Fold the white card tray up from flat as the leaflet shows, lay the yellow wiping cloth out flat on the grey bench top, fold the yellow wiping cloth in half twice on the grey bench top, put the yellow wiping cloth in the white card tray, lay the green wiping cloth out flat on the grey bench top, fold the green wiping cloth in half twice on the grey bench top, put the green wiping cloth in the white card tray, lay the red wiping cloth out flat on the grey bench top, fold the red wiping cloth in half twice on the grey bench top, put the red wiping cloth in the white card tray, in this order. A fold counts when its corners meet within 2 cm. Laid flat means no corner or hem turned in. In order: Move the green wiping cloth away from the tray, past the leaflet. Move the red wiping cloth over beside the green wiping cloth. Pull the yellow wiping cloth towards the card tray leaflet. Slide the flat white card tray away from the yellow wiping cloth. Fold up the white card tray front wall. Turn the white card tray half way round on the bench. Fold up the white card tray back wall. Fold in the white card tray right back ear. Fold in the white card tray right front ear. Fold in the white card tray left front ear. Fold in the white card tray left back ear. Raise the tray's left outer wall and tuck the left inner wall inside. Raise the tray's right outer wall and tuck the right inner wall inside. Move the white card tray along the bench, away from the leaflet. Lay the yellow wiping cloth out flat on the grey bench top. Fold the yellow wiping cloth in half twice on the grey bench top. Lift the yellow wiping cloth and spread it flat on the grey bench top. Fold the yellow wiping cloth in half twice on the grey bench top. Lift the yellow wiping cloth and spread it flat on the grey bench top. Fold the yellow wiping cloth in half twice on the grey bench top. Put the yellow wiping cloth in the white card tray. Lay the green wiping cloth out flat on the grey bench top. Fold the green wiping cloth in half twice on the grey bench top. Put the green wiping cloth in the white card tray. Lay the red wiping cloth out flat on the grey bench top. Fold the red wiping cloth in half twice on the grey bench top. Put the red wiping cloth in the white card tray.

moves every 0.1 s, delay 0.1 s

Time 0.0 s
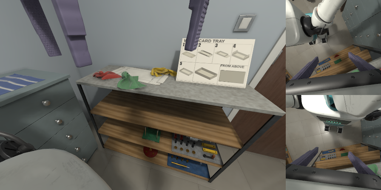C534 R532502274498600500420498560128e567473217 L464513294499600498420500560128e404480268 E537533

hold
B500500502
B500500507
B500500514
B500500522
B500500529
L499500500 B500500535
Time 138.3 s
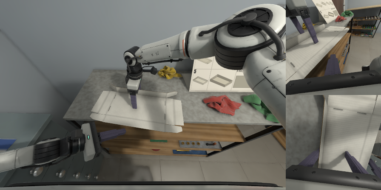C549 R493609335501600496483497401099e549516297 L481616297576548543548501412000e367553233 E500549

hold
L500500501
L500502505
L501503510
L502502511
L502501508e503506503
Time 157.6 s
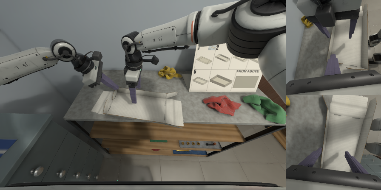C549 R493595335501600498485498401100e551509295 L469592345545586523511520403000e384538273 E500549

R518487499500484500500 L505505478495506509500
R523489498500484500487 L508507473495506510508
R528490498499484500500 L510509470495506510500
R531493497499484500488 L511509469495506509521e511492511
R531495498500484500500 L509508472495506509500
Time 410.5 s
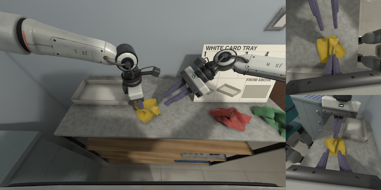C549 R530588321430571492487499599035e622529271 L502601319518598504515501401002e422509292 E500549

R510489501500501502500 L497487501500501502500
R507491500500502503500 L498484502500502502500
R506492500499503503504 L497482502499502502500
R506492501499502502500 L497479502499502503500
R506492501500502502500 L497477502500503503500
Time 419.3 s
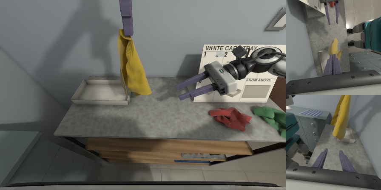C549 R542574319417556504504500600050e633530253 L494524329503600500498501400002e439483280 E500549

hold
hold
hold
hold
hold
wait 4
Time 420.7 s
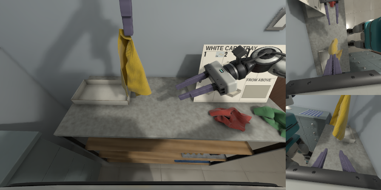C549 R542574319417556504504500600050e633530253 L494524329503600500498501400002e439483280 E500549

R496498499500501501500 L500500500500496500500
R493496498500502502500 L501499500500491500500
R493495498500502503500 L501499500500489500500
R494495498 L500500500500489500500
R493495497500501502500 L500500500500489500500
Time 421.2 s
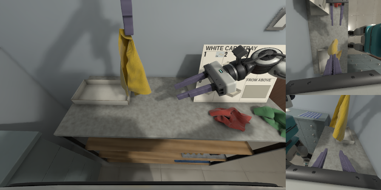C549 R539573318416554505506500600050e634530253 L494524330503600501511500401002e439483280 E500549

R493495498501502503500 L499500500500489500500
R494495497500502503500 L500500500500489500500
R494495497500502503500 L500500500500489500500
R494495498500502503500 L500500500500489500500
R494496497501502503500 L500500500500490500500
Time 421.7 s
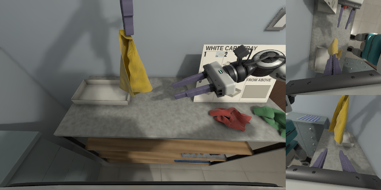C549 R536570317413549508510500600050e634531251 L493524330502600501531500405002e439482279 E500549

R494495497501502503500 L500500501500490500500
R493495497500501503500 L500500501500489500500
R493495498500501503500 L500500500500489500500
R493495498500502502500 L500499500500489500500e502496495
R493495497500502502500 L500499500501489500500
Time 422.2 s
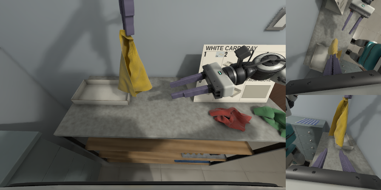C549 R532568315411545511512500599050e635531249 L492524330502600501548500412002e440482279 E500549

R494495497500502503500 L500499500501489500500
R493495497501502503500 L500500500500489500500
R493495498501502503500 L500500500499489500500
R493495497500501503500 L500500500500489500500
R494495497500501503500 L500500500500489500500
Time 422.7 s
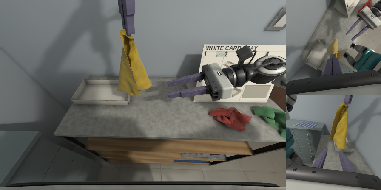C549 R528565314410540515516500599050e636532248 L491523330502600502567500426002e441480277 E500549

R493495497500502503500 L500500500500489500500
R493495497500502502500 L500500500500489500500
R493495497500502502500 L500500499500490500500
R493495497501502503500 L500500499500490500500
R494495497501502503500 L500500500500489500500
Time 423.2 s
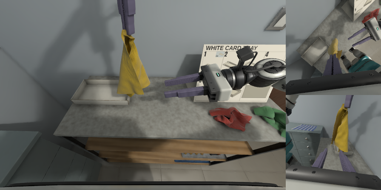C549 R525562312409536518520500598050e636532247 L491523330501600502581501441002e441480277 E500549

R494496497500501503500 L500500500500490500500
L500500500500494500500
hold
R500499500
hold
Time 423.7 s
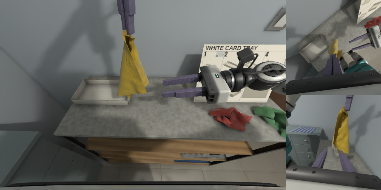C549 R523561311408533520521501598050e636532247 L490523330501600502587500451002e441479276 E500549

hold
hold
hold
hold
hold
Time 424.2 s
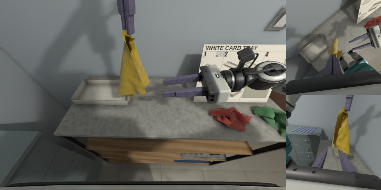C549 R523561311408533520521501598050e636532247 L490523330501600502587500451002e441479276 E500549

hold
hold
hold
hold
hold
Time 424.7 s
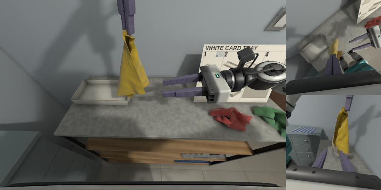C549 R523561311408533520521501598050e636532247 L490523330501600502587500451002e441479276 E500549

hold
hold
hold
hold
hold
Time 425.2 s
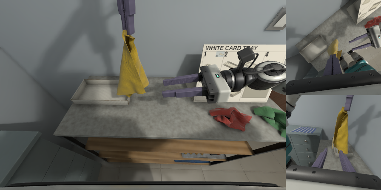C549 R523561311408533520521501598050e636532247 L490523330501600502587500451002e441479276 E500549

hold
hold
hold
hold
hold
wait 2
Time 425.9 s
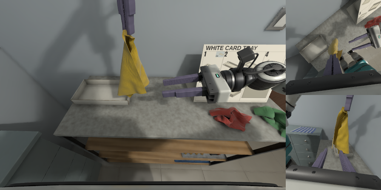C549 R523561311408533520521501598050e636532247 L490523330501600502587500451002e441479276 E500549

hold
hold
R482506502
R466511504500500500495e487496531
R462512504
R467509504
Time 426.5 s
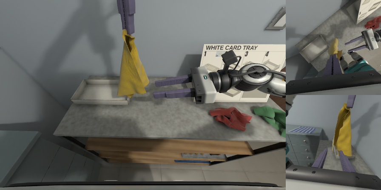C549 R515563312408533519521501598050e633531253 L490523330501600502587501451002e441479276 E500549

R474508502500501500505
R481506503500501500504
R487504502
R492503502
hold
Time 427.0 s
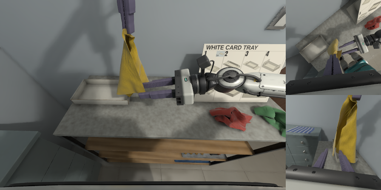C549 R502567314408533520521501598045e627529265 L490523330501600502587501451002e441479276 E500549

hold
R500500500500500500490
R500500500500500500460
hold
hold
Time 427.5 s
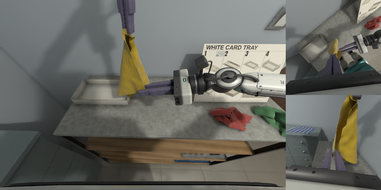C549 R502567314408533520521501598014e626529266 L490523330501600502587501451002e441479276 E500549

hold
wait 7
R514488505500499493500 L498500501502505497500
R529476509499497487500 L495501503505511493500
R534471510498497483500 L493500502506514492500
R533473509497497483500 L495501502505514492500e469500497
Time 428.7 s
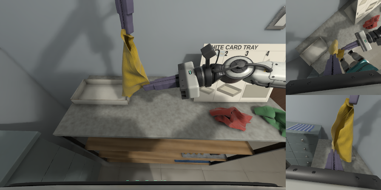C549 R508562316411541518520499598002e627522263 L489523331506600506583498444002e435479276 E500549

R532475510497497483500 L498502503505514491500
R530476509498497484500 L499503503505514491500
R526476508498497483500 L499504502505514492500
R524476508498497483500 L500504501505514492500
R521478508498497483500 L501504501505514492500
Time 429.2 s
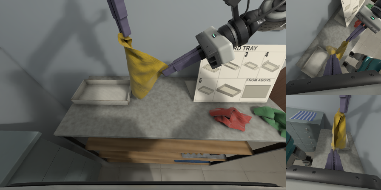C549 R524548321427567512514498599002e624509261 L490525332523596512564494424002e420482275 E500549

R518480507498497483500 L501504501504514491500
R514482506498497483500e475472510 L502505501504514491500
R510484506498497484500 L502506501505513491500
R506485505498498487500 L504508501505510489500
R503485505499499489500 L507512502505507487500
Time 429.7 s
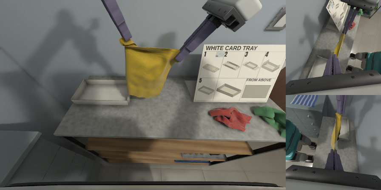C549 R532537325450586505508498600002e613495267 L492527333542590512541493409003e409490276 E500549

R500486504500499490500 L511517501505506486500
R498486504500499491500 L514522500504505486500e478524499
R497486503500499491500 L516526500504505486500
R497487503500499491500 L518529501505505485500
R497488503500500491500 L518530501505506485500
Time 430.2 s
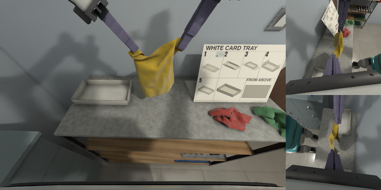C549 R532528327467594503506498600002e600486271 L499536333564575514528493404002e396502276 E500549

R497489503500500491500 L518530500504506486500
R497490503500499491500 L518530500504505486500
R497491503500499491500 L516529500505505485500
R498493504500499490500e473490503 L514525499505505485500
R498494503500499490500 L513520499504506486500
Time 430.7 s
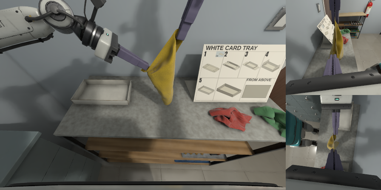C549 R530522329483599503504498600002e587481273 L509551333583554512517496402003e390522278 E500549

R499495501500500491500 L510514500505506486500
R501497501500500492500 L507509500505505487519
R501498501500499495500 L502504500503502492500
L500500500501501497500
R501500499
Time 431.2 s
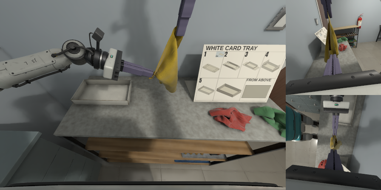C549 R529521330498600502503498600002e576478274 L513557332594533508508501400002e389539277 E500549

hold
hold
L500500500500500500522
L499500500
L498499500
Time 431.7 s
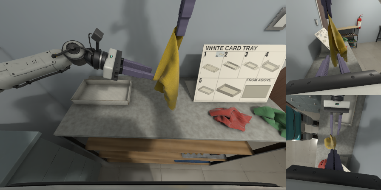C549 R529521329498600503502497600002e576478274 L513557332595532508507501400043e389540277 E500549

L494499499
L489498499
L482498499
L474498499
L468498498e484498482
